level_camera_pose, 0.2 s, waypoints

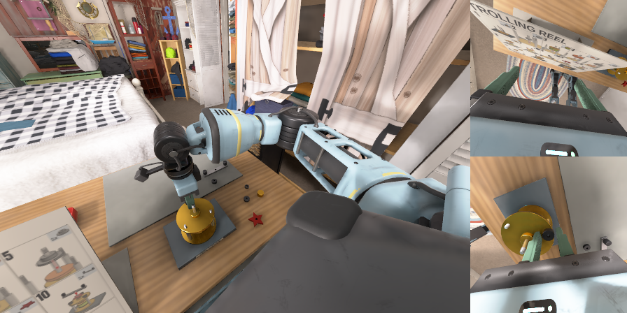R -138 396 282, -1 100 1, -51 -1 86, 30. L -426 165 -32, 0 100 0, 75 0 67, 110. Base. Head -42 39. Camera 503, 0 63 78, 100 0 0
R466599321499600501449499586030 L394541242500600500575500567110 B500500500 E500500

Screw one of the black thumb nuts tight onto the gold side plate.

R466599321500600501414499551030
